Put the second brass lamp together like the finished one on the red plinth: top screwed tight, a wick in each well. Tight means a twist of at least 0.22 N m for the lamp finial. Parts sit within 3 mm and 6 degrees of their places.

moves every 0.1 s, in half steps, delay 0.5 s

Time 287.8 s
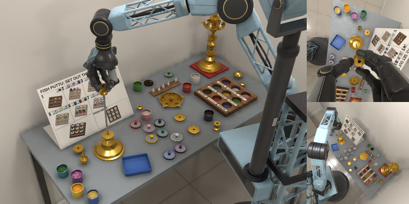C539 R449728556493600504424492564028t500477675i530504675m500529679r470504675e565634542

R499542496525502479500
R497536496525502479500
R499530496525502481500
R499528496525502481500
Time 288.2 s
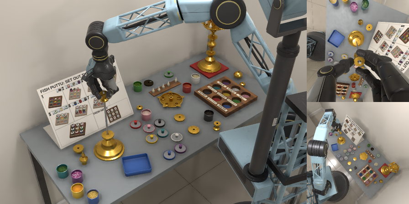C539 R449739556505598518423492564028t500478675i530504675m500529679r470504675e556639537

R499532496525502481500
R499550496520502485500
R500570498514502488500
R502584498
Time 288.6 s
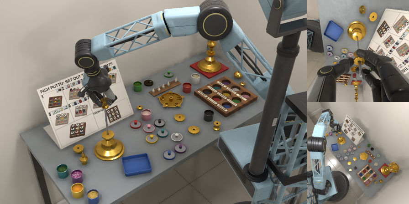C539 R448746555517593532423493564028t500478675i530504675m500529679r470504675e545647531

R502590500
R502592500
R502588498
R502572498
